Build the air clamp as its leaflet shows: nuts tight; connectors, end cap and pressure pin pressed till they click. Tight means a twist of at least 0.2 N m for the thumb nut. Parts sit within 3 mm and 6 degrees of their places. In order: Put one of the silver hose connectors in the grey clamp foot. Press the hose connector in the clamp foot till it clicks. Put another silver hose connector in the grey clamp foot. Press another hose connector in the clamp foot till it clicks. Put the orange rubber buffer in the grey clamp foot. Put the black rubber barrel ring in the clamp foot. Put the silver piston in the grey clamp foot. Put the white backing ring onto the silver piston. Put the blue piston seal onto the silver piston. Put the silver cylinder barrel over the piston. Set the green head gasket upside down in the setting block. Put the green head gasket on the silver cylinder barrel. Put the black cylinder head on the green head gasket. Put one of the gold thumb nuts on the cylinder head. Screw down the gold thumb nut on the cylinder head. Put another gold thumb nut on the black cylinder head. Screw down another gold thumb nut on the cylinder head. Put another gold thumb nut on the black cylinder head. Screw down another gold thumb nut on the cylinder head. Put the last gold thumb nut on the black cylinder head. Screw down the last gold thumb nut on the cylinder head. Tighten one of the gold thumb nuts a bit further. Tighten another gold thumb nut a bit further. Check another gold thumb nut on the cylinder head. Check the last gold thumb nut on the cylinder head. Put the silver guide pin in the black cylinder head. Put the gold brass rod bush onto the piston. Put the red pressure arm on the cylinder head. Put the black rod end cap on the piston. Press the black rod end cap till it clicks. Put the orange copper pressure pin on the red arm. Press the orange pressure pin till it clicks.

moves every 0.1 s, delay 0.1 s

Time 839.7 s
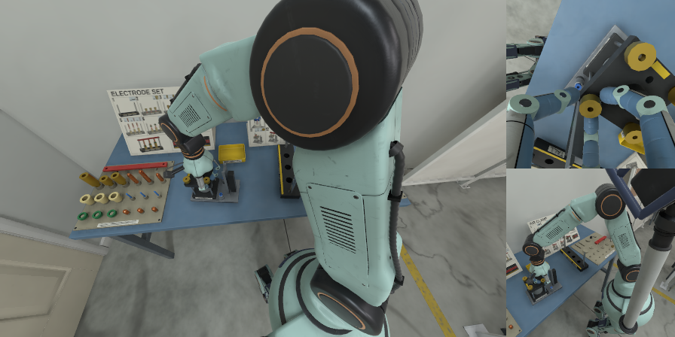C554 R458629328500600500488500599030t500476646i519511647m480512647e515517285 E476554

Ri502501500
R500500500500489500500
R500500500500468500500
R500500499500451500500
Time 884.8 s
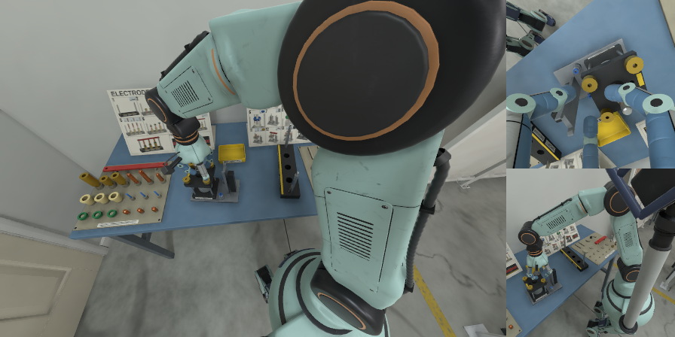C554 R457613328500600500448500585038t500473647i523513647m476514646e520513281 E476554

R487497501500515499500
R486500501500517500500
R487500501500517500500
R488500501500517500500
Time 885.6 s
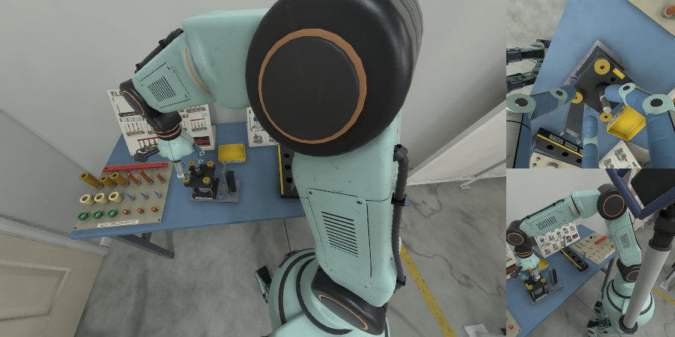C554 R447611328500600499492501600038t500473647i523513647m476514646e514517284 E476554

R486502501500516500500
R489507501500513500500
R493513500500509500500
R496519499500505500500
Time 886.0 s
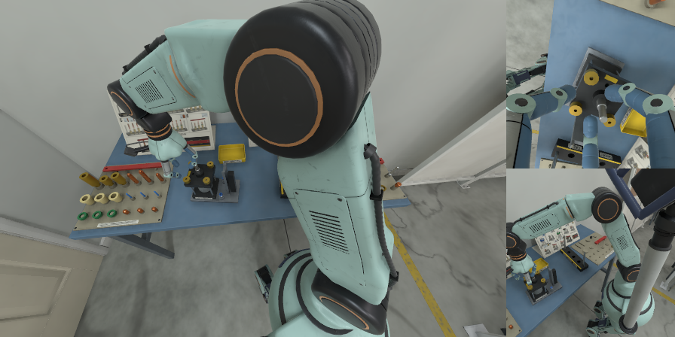C554 R441612329500600499516501599038t500473647i523513647m476514646e509519285 E476554

R498522499
R500521499
R501518498
R502516498
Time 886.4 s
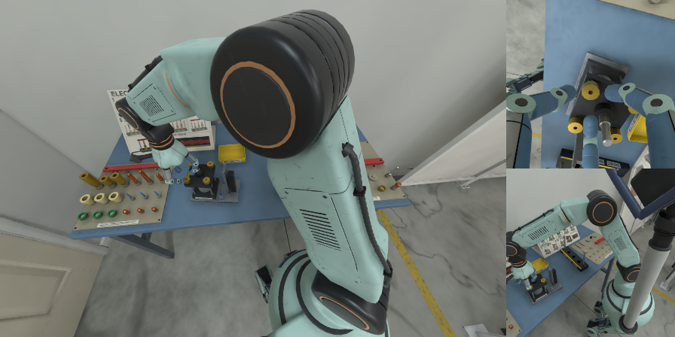C554 R440621328501600499520501598038t500473647i523513647m476514646e506522287 E476554

R501513500
R500510501
R500507501
R500503500
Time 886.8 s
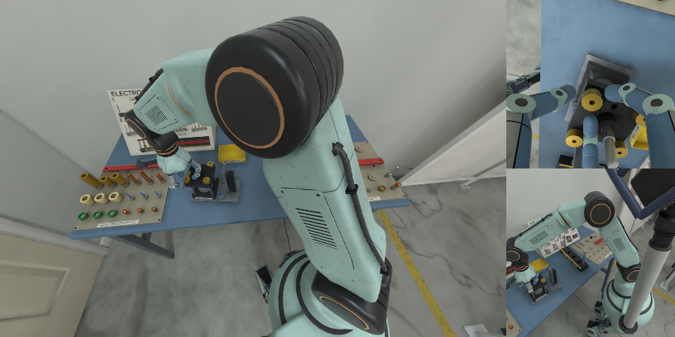C554 R440627328500600499520501598038t500473647i523513647m476514646e505523288 E476554

hold
R500500500
hold
Rt500505500i496497500m504498500
R500501500
R499502500t500505500i496497500m504498500
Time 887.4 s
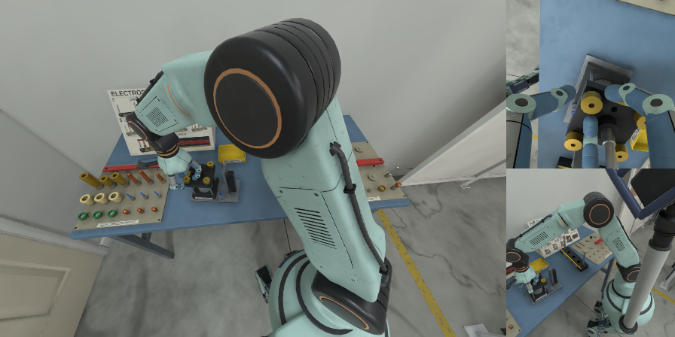C554 R440628328500600499520501598036t500474647i523513647m477513646e505523288 E476554

Rt500505500i495498500m504498500
R500500500500501500500t500505500i495498500m504498500
R501500501500506500500t500505500i495498500m504498500
R501500501500511500500t500505500i498499500m504498500
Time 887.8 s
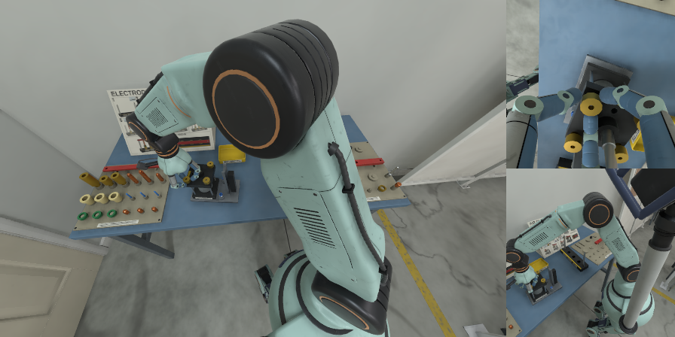C554 R440628328500600499521501598024t500481647i517510647m482511646e504523288 E476554

R501500501500515500500t500500499i500500499m504498500
R502500502500518500500t500506497i492496496m505496497
R502501501500518500500t500517492i478489488m517489490
R501501500500517500500t500526486i469484479m525485481
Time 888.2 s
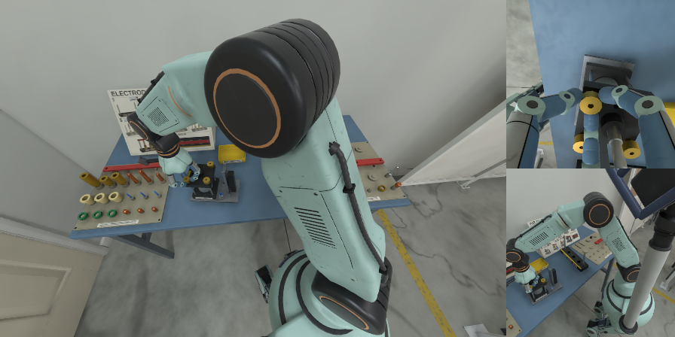C554 R440628329500600499544501590020t500481647i517508647m486509646e505523289 E476554

R501500500500511500500t500529482i466482474m529483477
R502500500i467482475
Rt500528483m528483478
hold
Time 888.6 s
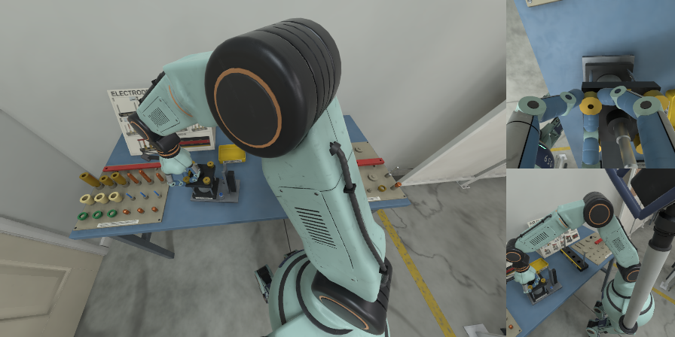C554 R440628328500600499556501583017t500483646i516508646m487509645e505523289 E476554

R502500500500501500500
R502500500500507499500
R503500499500514499500
R503499499500518500500
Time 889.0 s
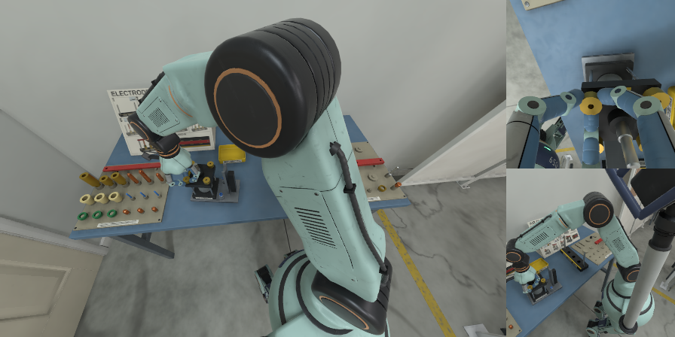C554 R440628328500600499562501579017t500483646i516508646m487509645e505523289 E476554

R504499499500519500500
R504499499500518499500
R503499498500517499500m526482479
R503499498500511499500
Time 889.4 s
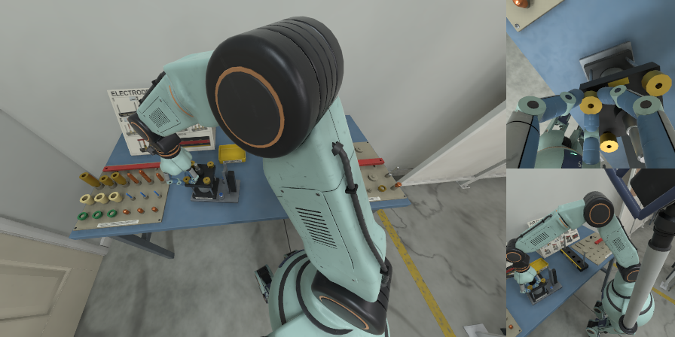C554 R441628328500600499581500559017t500483646i516508646m487509645e505523288 E476554

hold
hold
R503499499500507500500
R503499498500515500500
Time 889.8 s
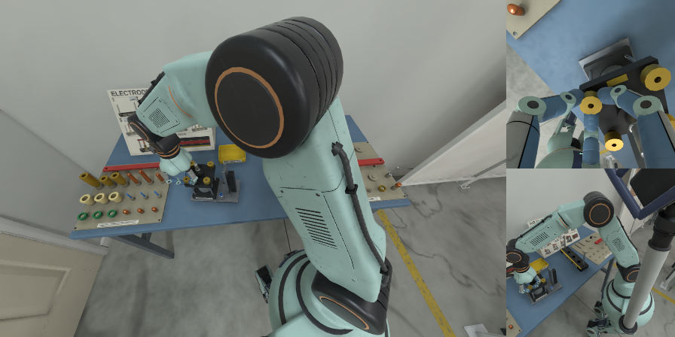C554 R441628328500600500585500552017t500483646i516508646m487508645e505523288 E476554

R503499498500518500500
R503500498500518499500
R503499497499519499500
R502499496499517499500
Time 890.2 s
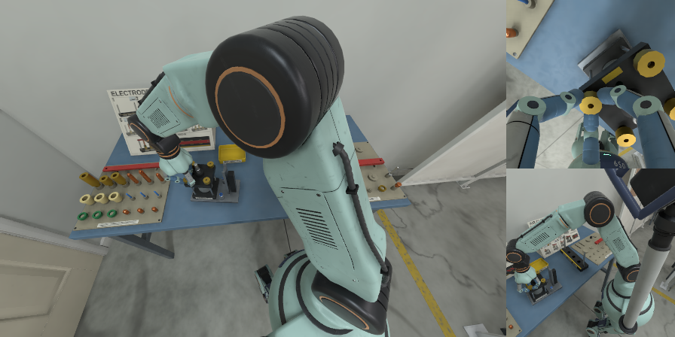C554 R440628328500600500596500528017t500483646i516508646m487508645e505523288 E476554

R502499497500511499500
R503499497
hold
hold
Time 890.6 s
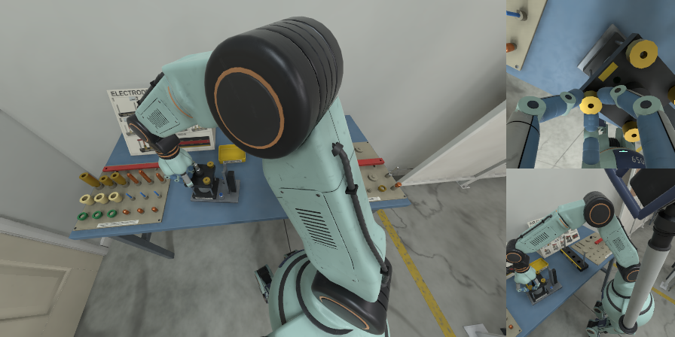C554 R440628328500600500599500514017t500483646i516508646m487508645e505523288 E476554

R500500499t500515493i481490490m514490492
R499500501499496500500t500501500i499500500m501500500
R499500501499477500500t500498500i502501500m499501500
R499501501500457500500t500496499i504501499m498502499
R500501500500448500500t500493499i506502499m495503499
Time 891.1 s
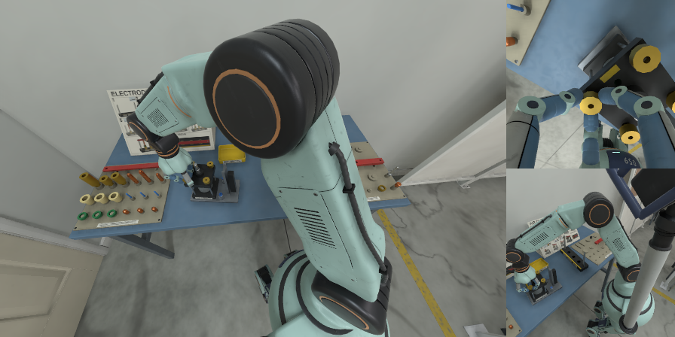C554 R440628328500600499593500537022t500481647i518510647m484509646e504523289 E476554

R500500500500447500500t500493500i506503500m493504500
R500500500500446501500t500496501i503503501
R500500500500450501500m497501501
R500500500500469500500
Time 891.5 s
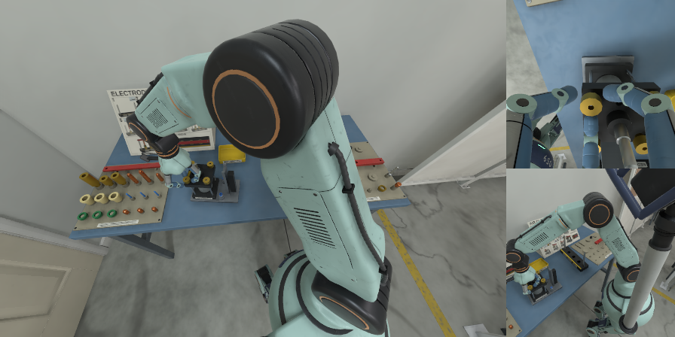C554 R440628328500600500546500589035t500474647i523512646m478513646e504523288 E476554

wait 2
R500500500500500500500
hold
Rt500506499i495497499m504498500
hold
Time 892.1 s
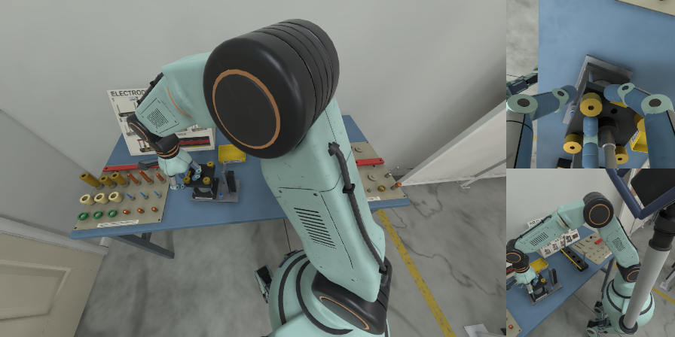C554 R440628328500600500520500598036t500474647i523513647m478513646e504523288 E476554

Rt500506500i495498500m504498500
Rt500504500i496498500m504498500
Rt500504500i496498500m504498500
Rt500505500i496498500m504498500
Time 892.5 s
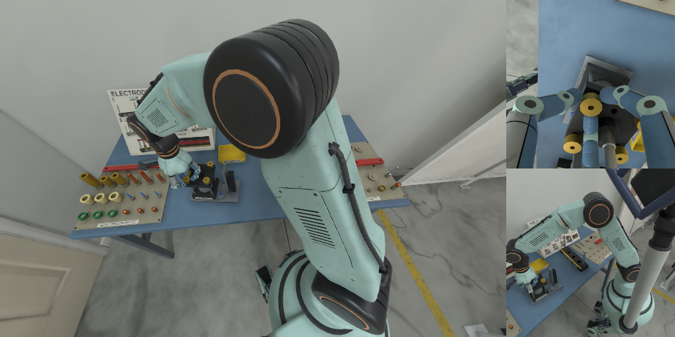C554 R440628328500600500520500598024t500481647i518510647m482511646e504523288 E476554

Rt500501500i499500500m500499500
Rt500506497i492495496m507495496
R500500501500502500500t500512494i484491491m515491492
R500500500500514500500t500516491i479488487m520488488
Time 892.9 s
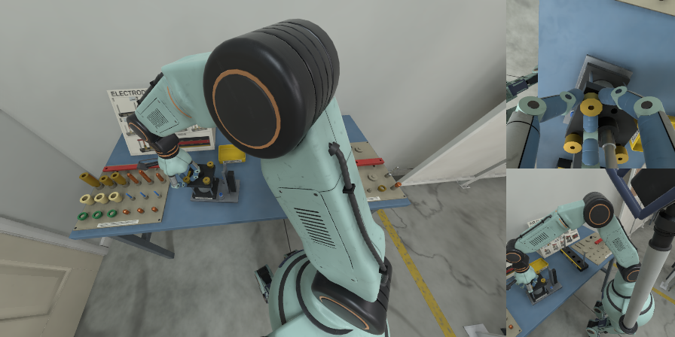C554 R440628328500600500520500598020t500483647i516509647m484509646e504523288 E476554

R500500500500528500500i480489488
R500500500500540500500
R500499500500549500500
R500499500500552500500m518489489
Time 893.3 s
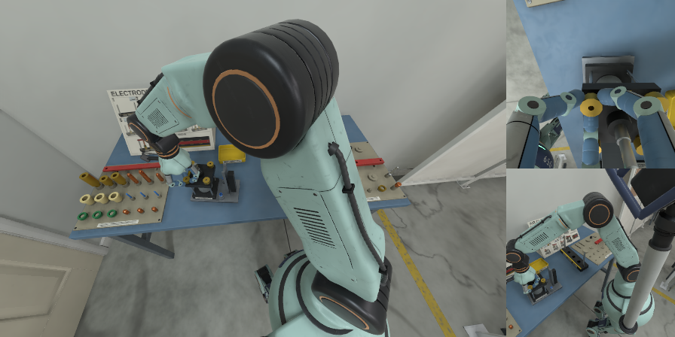C554 R440629328500600500563500577018t500484646i515509646m485509646e504523288 E476554

R500500500500550500500
R500499500500542500500
R500499500500530500500
R500499499500517500500
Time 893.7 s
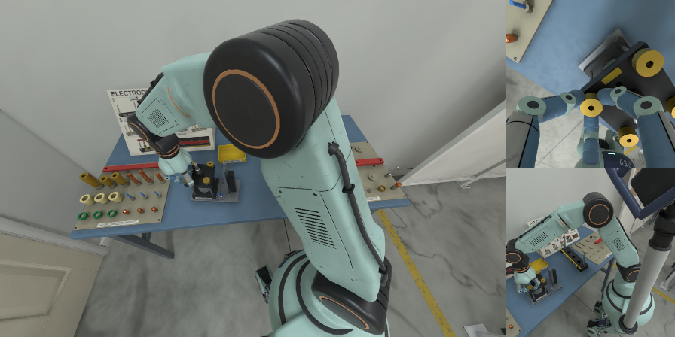C554 R440629328500600500598500520018t500484646i515508646m485509646e504523288 E476554

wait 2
Rt500511494i485492491m514491492
Rt500504499i495497498m505497498
Rt500499500i501500500m499501500
Rt500497500i502501500m497502500
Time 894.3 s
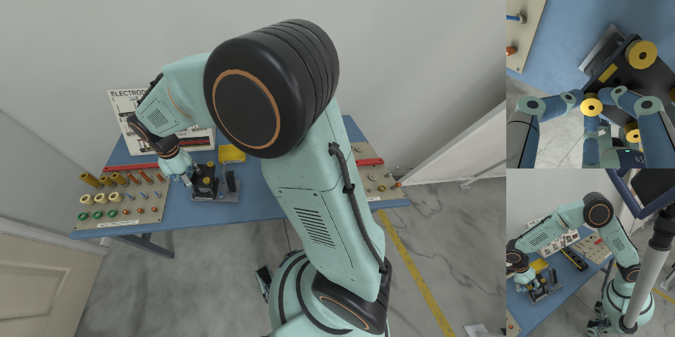C554 R440628328500600500599500511020t500483646i517509647m485510646e504523288 E476554

R500500500t500495500i503502500m496502500
Rt500493500i505504500m494503500
Rm495502500
hold
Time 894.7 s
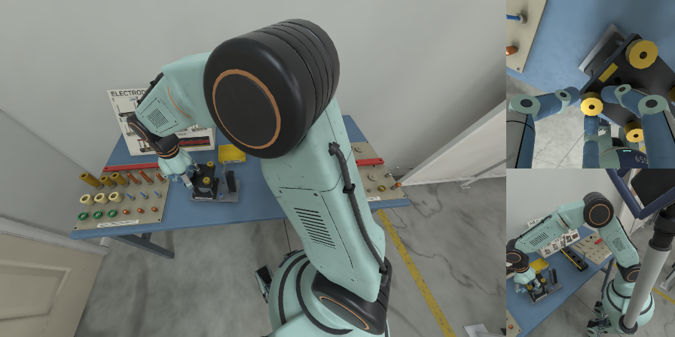C554 R440628328500600500599500511031t500476646i521512647m480512646e504523288 E476554

R500500500500496500500
R500500500500477500500
R500500500500456500500
R500500500500447500500
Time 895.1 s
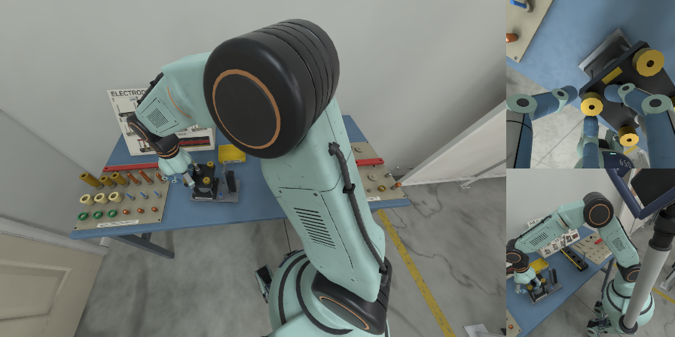C554 R440628328500600500594500535036t500474646i523513647m478513646e504523288 E476554

R501500500500445500500
R501500500500445500500
R500499500500449500500
R500499500500468500500
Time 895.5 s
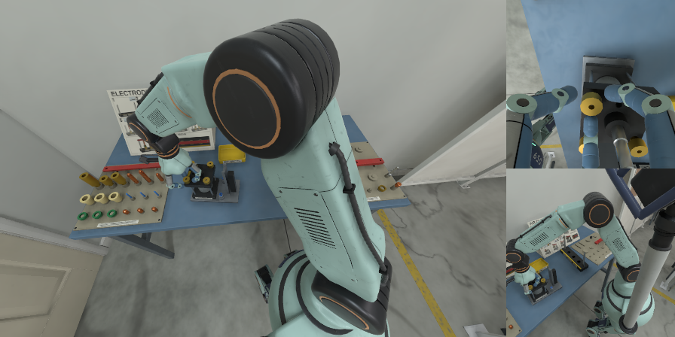C554 R440628328500600500538500592036t500474646i523513647m478513646e504523288 E476554

R500500500500489500500
hold
hold
Rt500505500i495497499m503498500
hold
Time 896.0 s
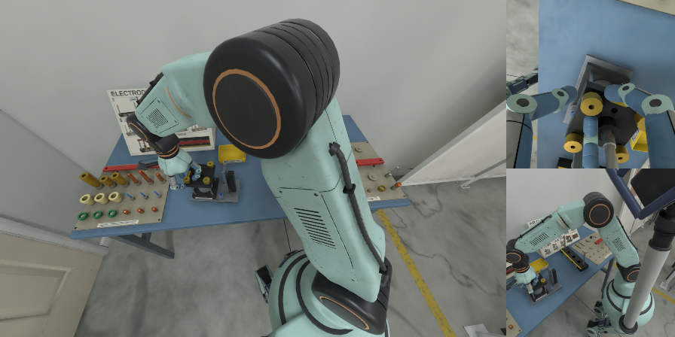C554 R440628328500600500520500598036t500474646i523513647m478513646e504523288 E476554

Rt500505500m503498500
Rt500505500i496498500m503498500
Rt500504500i497498500m503498500
Rt500504500i497498500m503498500
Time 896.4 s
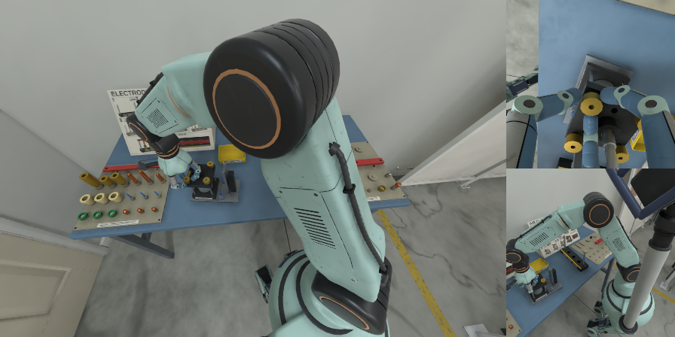C554 R440628328500600500520500598025t500481646i518510646m481511646e504523288 E476554

Rt500499500i501500500m503498500
Rm504498500
R500500500500502500500t500507497i492495496m506496497
R500500500500513500500t500512495i486492493m512493493
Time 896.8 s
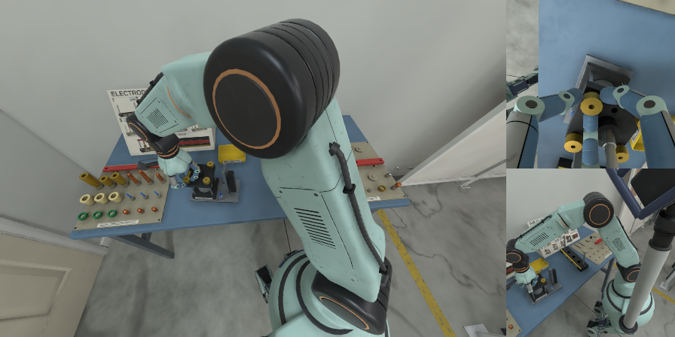C554 R440628328500600500522500598021t500482646i517510646m484509647e504523288 E476554

R500500500500527500500
R500499500500540500500t500511495i485492493m512492493
R499499501500549500500t500511495i485493493
R499499501500552500500t500512494i484493492
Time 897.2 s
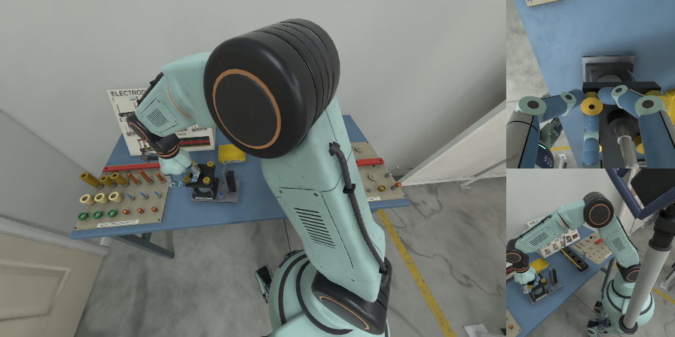C554 R440628328500600500563500578019t500483646i517508646m486510646e504523288 E476554

R500499500500551500500t500511495i485494493
R500499500500542500500i485495493m511490493
R500500500500531500500i484496493m510489493
R500500500500517500500t500513494i481496491m511487492
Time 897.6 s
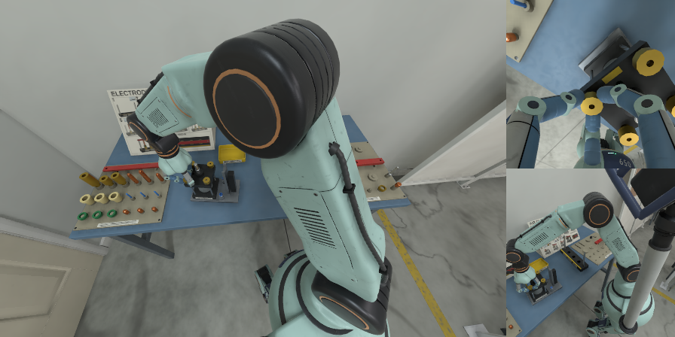C554 R440628328500600499598500521019t500483646i517507646m487511646e504523288 E476554

Rt500514493i479496490m513485491
Rt500516492i477495488m514484489
hold
Rt500512495i482496492m512489493
Rt500504498i494499498m504496498
R501499500t500499500i501501500m499500500
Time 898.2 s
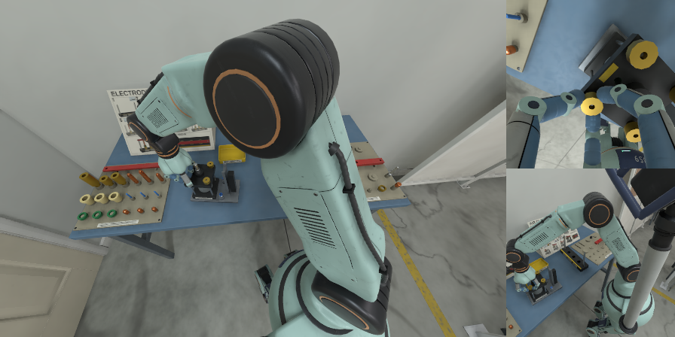C554 R440628328500600499599500512019t500483646i518507646m487512646e504523288 E476554

Rt500497500i503502500m497501500
Rt500495500i504503500m495502500
R500500500t500492500i504505500m492502500
Ri502504500m494501501
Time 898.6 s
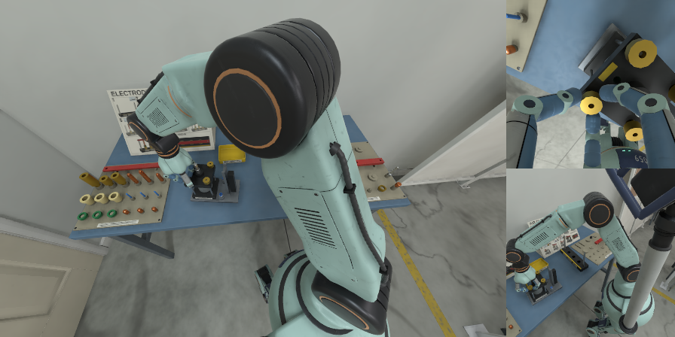C554 R440628328500600499599500512027t500479646i521509646m483513646e505523288 E476554

Rt500497500m496500501
R500500500500496500500
R500500500500477500500i500501500
R500500500500457500500
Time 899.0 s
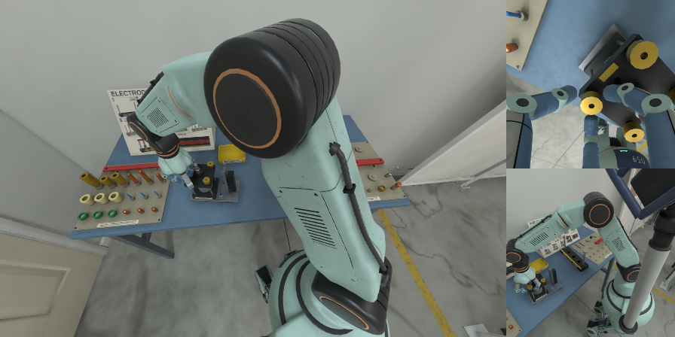C554 R440628328500600499598500519035t500474647i522512646m478513647e504523288 E476554

R500500500500447500500
R500499500500445500500
R500499500500445500500
R500500500500449501500
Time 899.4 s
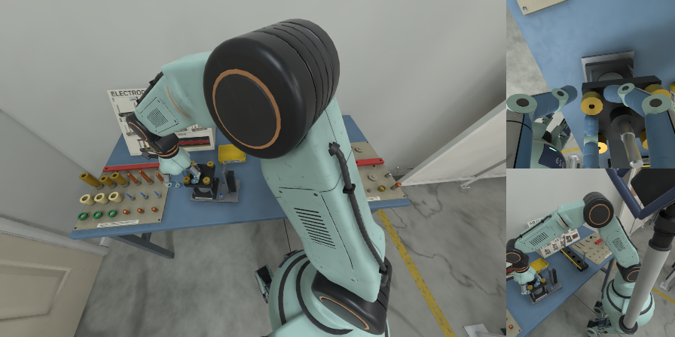C554 R440628328500600500547500588035t500474647i522513646m478513647e504523288 E476554

R500500500500468500500
hold
R500500500500499500500
hold
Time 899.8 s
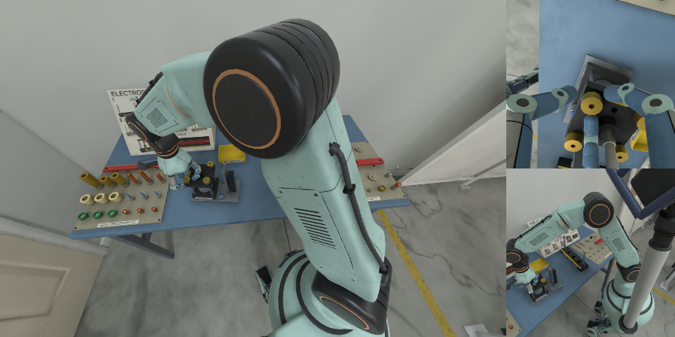C554 R440628328500600500520500598035t500474647i522513646m478513647e504523288 E476554

Rt500505500i496498500m504497500
hold
Rt500505500m504497500
Rt500505500i496498500m505497500
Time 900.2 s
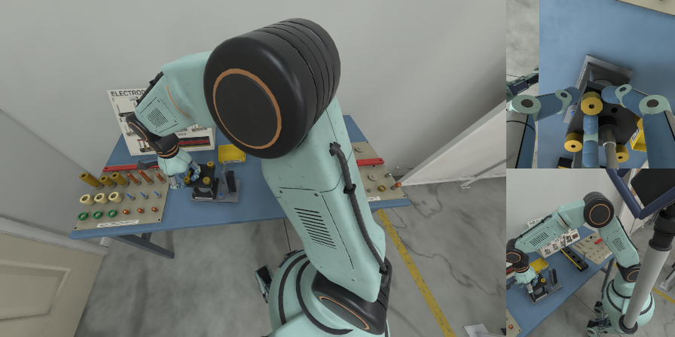C554 R440628328500600500520500598028t500479647i519511646m481511647e504523288 E476554

Rt500505500i496498500
Rt500505500i496498500m505497500
Rt500501500i499499500m502498499
Rt500506497i492495496m510494495
Rt500512494i484491491m517490490
Rt500511494i486492492m515491491
hold
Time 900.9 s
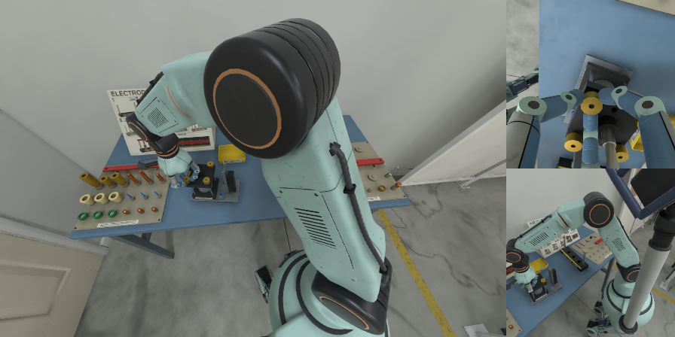C554 R440628328500600500520500598019t500484646i516509646m485509647e504523288 E476554

hold
R500500500500502500500t500511495i486492493m515491492
R500500500500514500500i486492492m515491491
R500500500500528500500i485492492m516491491
R499500500500540500500i484493492m515490491
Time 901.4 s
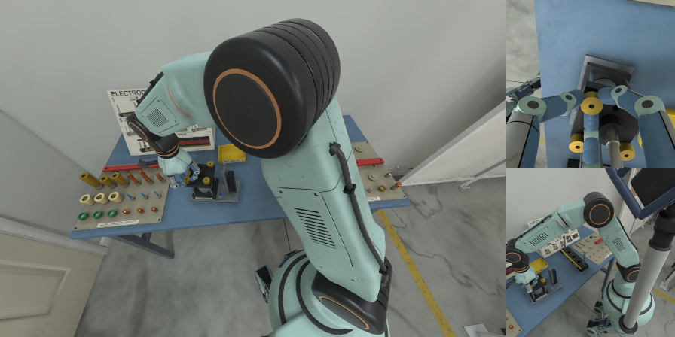C554 R440628328500600500534500594019t500483646i517507646m486510646e504523288 E476554

R499500500500549500500t500513494i481495491m515487491
R500500500500553500500t500515493i478496490m515483489
R500500500500551500500i477499489m515481488
R501500500500542500500t500514492i476502489m514479488
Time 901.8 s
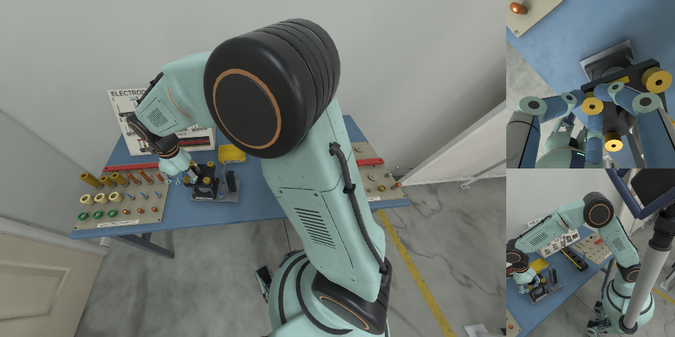C554 R440628328500600499588500548019t500484646i519502645m489513646e505523288 E476554

R501500500500531500500i475503489m513478488
R501500500500517499500i476504490m512476488
Ri477505491m511475488
Rt501515492i477506491m510474487
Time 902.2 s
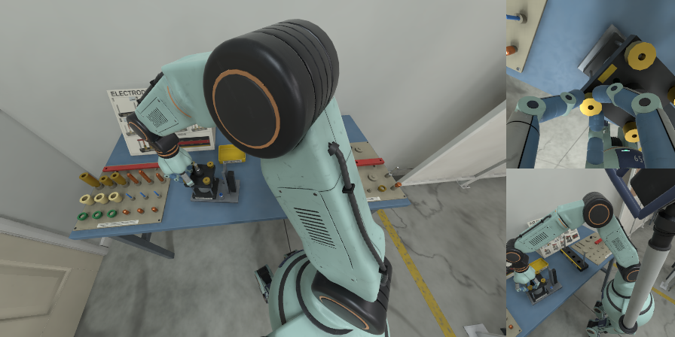C554 R440628328500600499599500512018t500484646i516502644m489514646e504523288 E476554

Rt501515492i477507491m510473487
Rt501512494i483503493m510480490
R500500498t500504498i495501498m504494497
Rt500499500i501500500m500501500
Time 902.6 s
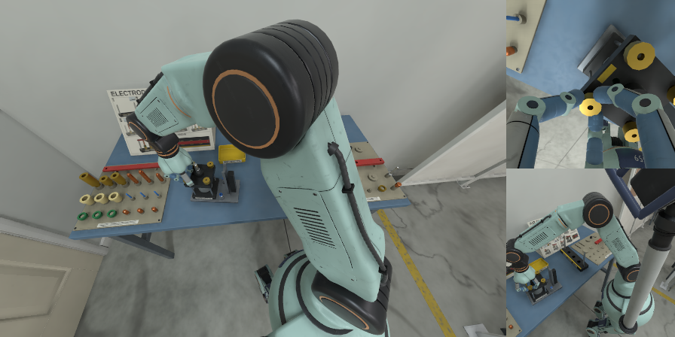C554 R440628328500600500599500511019t500483646i517503645m489515646e504523288 E476554

Rt500497500i503501500m497502500
Rt500495500i503502500m495502500
Rt500493500i505507501m491501500
Ri505508501m492498500
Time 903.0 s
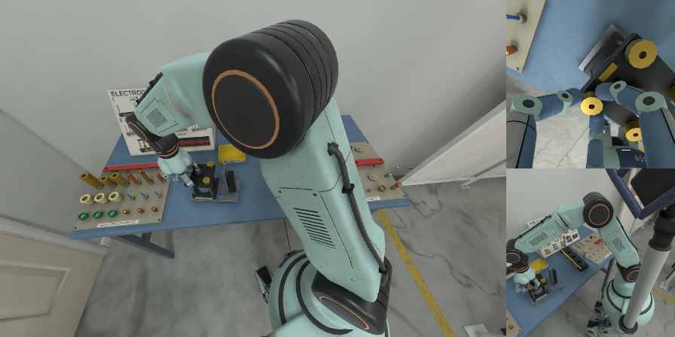C554 R440628328500600500599500511027t500479646i521504645m486517646e504523288 E476554

Ri502508502m494497501
R500500500500496500500i499504501m497497501
R500500500500477501500
R501500500500456501500m499499500
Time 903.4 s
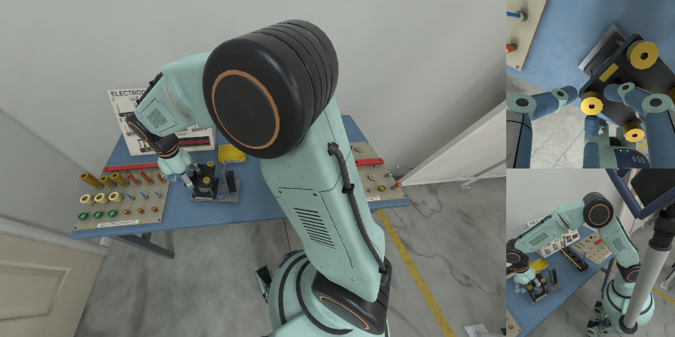C554 R440628328500600500598500519035t500475646i523512647m478514647e504523288 E476554

R501500501500447500500
R500500501500445500500
R499500500500445500500
R499499499500449500500i500501500
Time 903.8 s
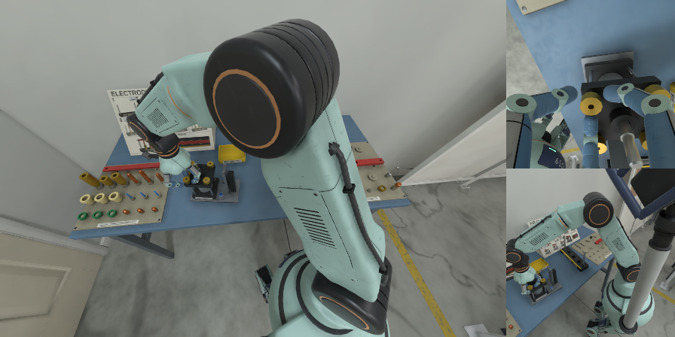C554 R440628328500600500556500583035t500474646i522512647m478513647e504523288 E476554

R500499499500468500500
R500500500500489500500
hold
hold
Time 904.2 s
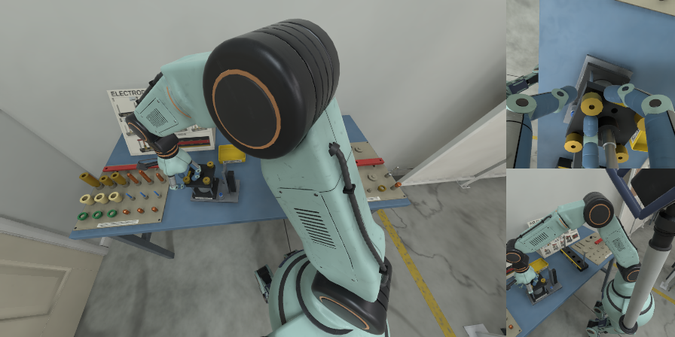C554 R440628328500600500520500598035t500474646i522513647m478513647e504523288 E476554

Rt500504501i496497500m504497500
R501501501
Rt500504500i496497500m504497500
R500500501500501500500t500506500i496497500m505498500
R500500501500506500500i496498500m505498500
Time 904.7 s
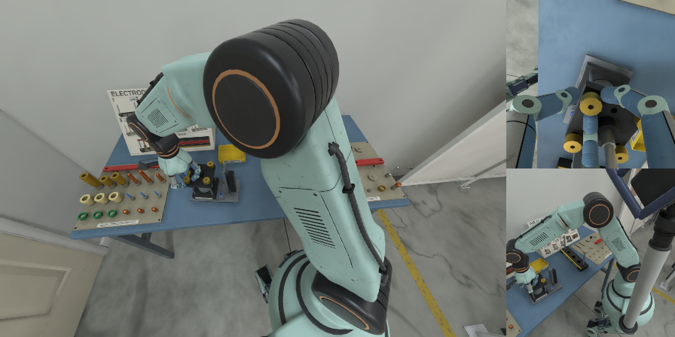C554 R440628328500600500520500598027t500478647i519511647m481511647e504523288 E476554

R501501501500511500500t500505500i495498500m505497500
R502501501500515500500t500506497i493497497m506496497
R502500501500518500500t500516491i481489488m518489488
R502500501500518500500t500525485i470484478m528483479
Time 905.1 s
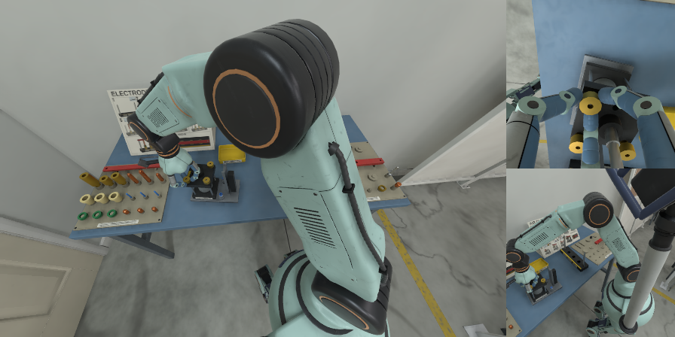C554 R440628329500600500535500594021t500481648i517509647m485509647e504523289 E476554

R502500501500517500500t500528483i467483474m529482476
R502499501500511500500m527481478
R501499501i466486475m525480479
Rt500527484i465487475m524480479
